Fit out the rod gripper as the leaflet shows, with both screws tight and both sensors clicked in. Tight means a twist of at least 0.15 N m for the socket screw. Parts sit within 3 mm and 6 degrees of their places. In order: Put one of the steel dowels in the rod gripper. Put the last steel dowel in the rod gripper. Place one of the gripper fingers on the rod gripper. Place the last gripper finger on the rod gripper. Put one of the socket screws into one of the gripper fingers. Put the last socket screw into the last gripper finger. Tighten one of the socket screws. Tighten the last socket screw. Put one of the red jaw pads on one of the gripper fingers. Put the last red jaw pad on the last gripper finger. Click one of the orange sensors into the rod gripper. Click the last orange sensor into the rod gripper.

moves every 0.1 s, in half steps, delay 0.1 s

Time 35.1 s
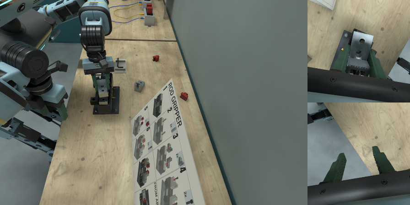C549 R433626338500600500598500480056e394593274 L459642384507597475404500473036e442584474

L500522503500510500500
L500514500500518500500
L500510500500522500500
L500510500501522499500
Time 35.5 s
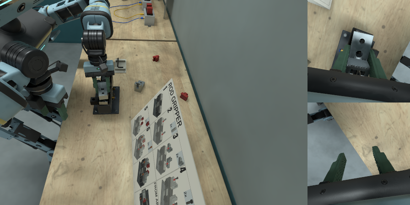C549 R433626338500600500598500480056e394593274 L459646384505597475402500480036e443587474

L500514500500514500500
L500518500
L499512501
L499504501
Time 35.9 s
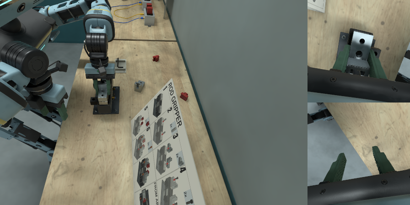C549 R433626338500600500598500480056e394593274 L459649384502597474400500491036e445591474

hold
hold
L500504500501500499520
hold
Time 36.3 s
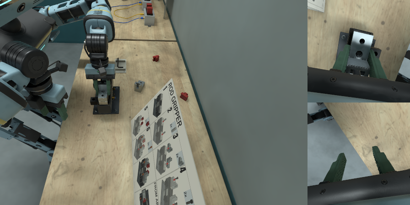C549 R433626338500600500598500480056e394593274 L459649384502597474400500491036e445591475

hold
hold
L500486500
L500462500
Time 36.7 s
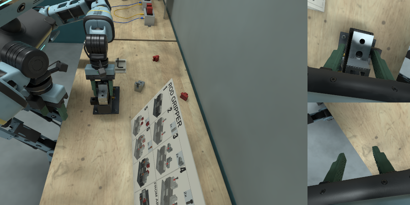C549 R433626338500600500598500480056e394593274 L459650384502597475400500491056e445591474

L498438504
L494422514501500501500
L485432543504500502500e480458534
L472460582507500502500
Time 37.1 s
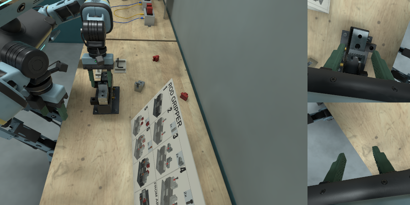C549 R433626338500600500598500480056e394593274 L458636387502597475400500491056e443586475

L462486610508500500500
L459496618511500501500
L457500620511500501500
L456502618511500501500e461498600
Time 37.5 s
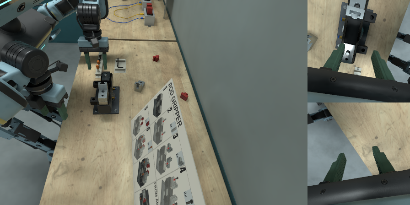C549 R433626338500600500598500480056e394593274 L450632410502598482400500491056e438581493

L457502620511500503500e456502594
L457502620511500503500e457518593
L459502618513500502500e460536593
L459502618513500502500e450536591
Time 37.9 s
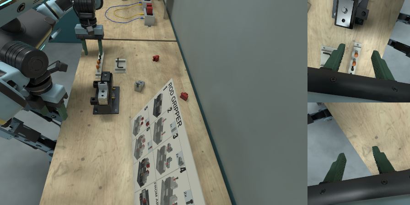C549 R433626338500600500598500480056e394593274 L440633435501599489400500490056e428582515

L459504618513500502500e438530586
L457504617513500502500e428530584
L462522601510500502500e434540573
L475550574507500502500e452546554
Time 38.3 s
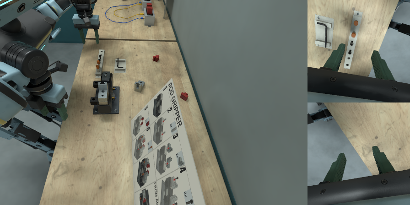C549 R433626338500600500598500480056e394593274 L431633460501600497400501490056e415590534

L488566543e471538531
L495560518504500502500
L497540506
L499518501
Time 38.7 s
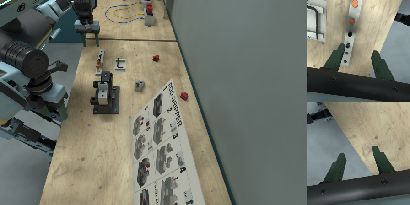C549 R433626338500600500598500480056e394593274 L428646468500600500400500491056e408598542

hold
hold
R515494519
R532490541501502499500
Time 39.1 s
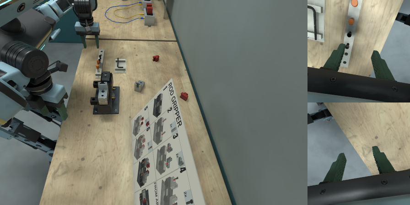C549 R433626338500600500598500480056e394593274 L428647468500600500400500491056e408599542

R552496569504504499500
R568506590504504499500
R576512599504504499500e581468575
R577516600503504497500
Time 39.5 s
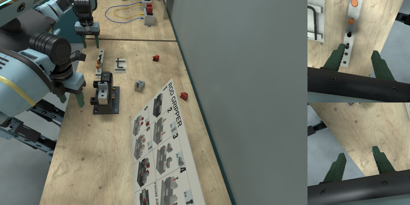C549 R445625354500600502598501478056e407588284 L428647468500600500400500491056e408599542

R574516600504504496500
R574518600506504497500
R576520599506504497500e562494590
R574522597
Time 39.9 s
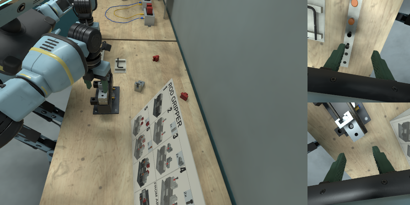C549 R461629376501600505597500475056e423585302 L428647468500600500400500491056e408599542

R573522596503504497500
R572524594504504496500
R568528590504504496500
R566530586506504497500
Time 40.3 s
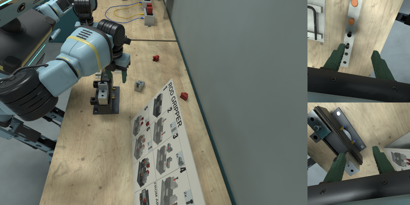C549 R476634397502600508596500472056e435586323 L428647468500600500400500491056e408599542

R562532581
R558536577504502496500
R554542572504504496500
R549548563
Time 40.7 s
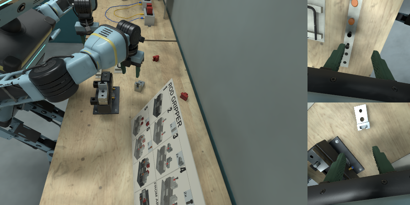C549 R488642414503599511595500470056e441592343 L428647468500600500400500491056e408599542

R541558552503502497500
R532562538503502497500
R519558521
R510546508501502499500
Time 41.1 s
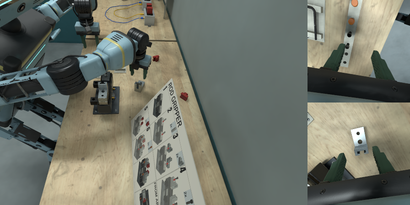C549 R496654424504599512595500468056e443601359 L428647468500600500400500491056e408599542

R504528502
R500510500
hold
hold
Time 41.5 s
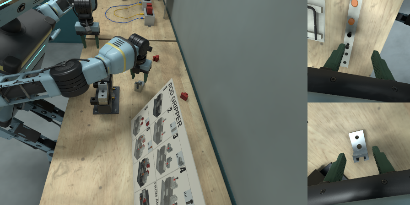C549 R497659425504599513595500468056e443605360 L428647468500600500400500491056e408599542

R503520503
R503542506
R500558506500498500500
R500560503e501524499
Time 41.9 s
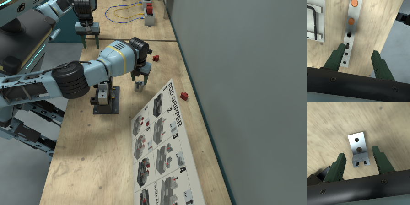C549 R497665426504599513595500468056e443607360 L428647468500600500400500491056e408599542

R500550500
R500534500
R500518500
R500506500
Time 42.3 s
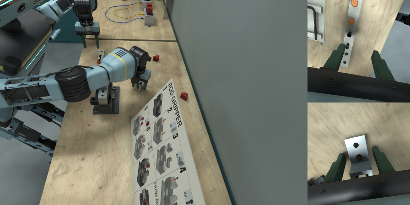C549 R497674426504599513595500468056e444612360 L428647468500600500400500491056e408599542

hold
hold
R500500500500500500460 L500500500500500500470
R500500500500500500460
R500500500500500500460
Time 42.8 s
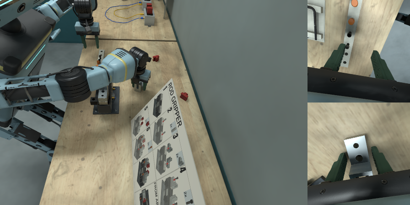C549 R497675426504599513595500468045e444612360 L428647468500600500400500491048e408599542

R500500500500500500462
hold
hold
R500486500 L501500499500510500500
R499464499 L504498499500528500500
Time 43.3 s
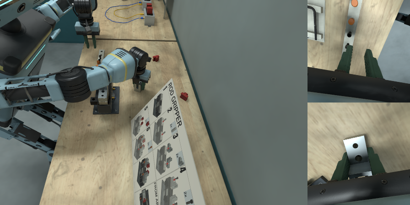C549 R497675426505599513595500468036e444612360 L428647468500600500400500491026e408599542

R486434496500496500500 L508502500500550500500
R465410491500490500500 L513514499500570500500
R440402487500486500500 L517522498500582500500e510512496
R417410480500486500500 L519528497501586499500e512512495
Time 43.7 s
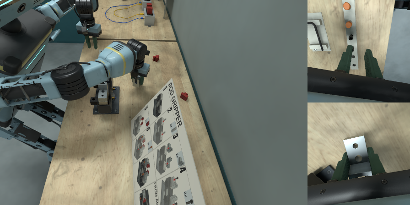C549 R493662425504599513596500472036e444605356 L430648468500600500403500525026e409601542

R402422478500484503500 L517532498501586499500e511520498
R395434476500484503500 L516532499500582500500e509518498
R396444478500484503500 L516532499500574500500
R401454476499486501500 L510534499500570500500
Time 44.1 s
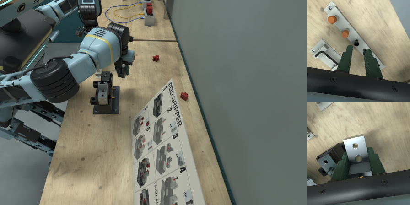C549 R474645420503599514599499483036e441592342 L434654468500600500437500578026e412604541

R419476482499488501500 L507536499500564500500
R450504489501492501500 L504534499501558499500
R476518495501494501500 L503536500501542499500
R490512498 L503538500500520500500
